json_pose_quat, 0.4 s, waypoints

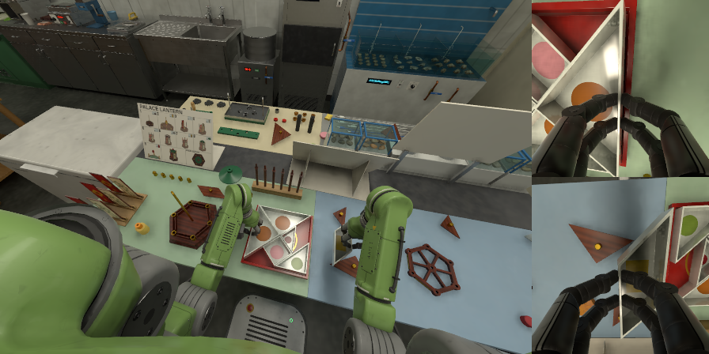R 392 -219 999, -1 0 -100, 0 100 0, 0, tips 18 -7 145, 18 6 145, -18 6 145, -18 -6 145. L 390 147 894, 0 -13 -99, -2 99 -13, 0, tips 19 6 145, 18 -7 146, -18 -7 145, -18 6 146. Base. Camera 105 18 1656, 59 15 -79, 24 -97 0
{"right": {"position": [0.392, -0.219, 0.999], "rotation": [0.003, -0.002, -1.000, 0.002], "gripper": 0.000, "thumb": [0.018, -0.007, 0.145], "index": [0.018, 0.006, 0.145], "middle": [-0.018, 0.006, 0.145], "ring": [-0.018, -0.006, 0.145]}, "left": {"position": [0.390, 0.147, 0.894], "rotation": [0.001, -0.009, 0.998, -0.064], "gripper": 0.000, "thumb": [0.019, 0.006, 0.145], "index": [0.018, -0.007, 0.146], "middle": [-0.018, -0.007, 0.145], "ring": [-0.018, 0.006, 0.146]}, "base": [0.000, 0.000, 0.000]}

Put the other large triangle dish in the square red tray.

{"right": {"position": [0.392, -0.219, 1.000], "thumb": [0.019, 0.019, 0.129], "index": [0.018, -0.035, 0.111], "middle": [-0.018, -0.034, 0.113], "ring": [-0.018, 0.034, 0.113]}, "left": {"position": [0.390, 0.147, 0.888], "rotation": [0.002, -0.009, 0.998, -0.065], "thumb": [0.019, -0.022, 0.126], "index": [0.018, 0.036, 0.108], "middle": [-0.018, 0.033, 0.114], "ring": [-0.018, -0.030, 0.121]}}
